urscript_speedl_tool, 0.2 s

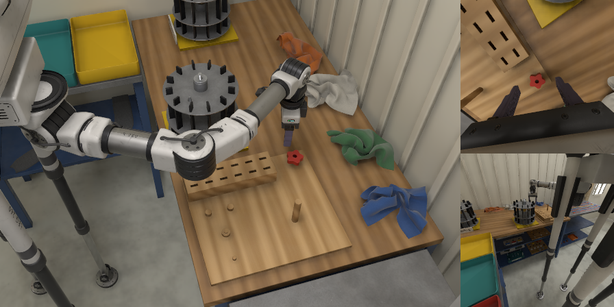R 162 1032 943, 0 100 0, 5 0 100, 72. Base. Camera 1987, 0 77 64, 100 0 0

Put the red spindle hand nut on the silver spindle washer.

speedl(in_tool([-0.093, -0.043, 0.169, 0.00, 0.00, 0.00]), a=5)
rq_move(88)
set_base([0.000, 0.000, 0.00])
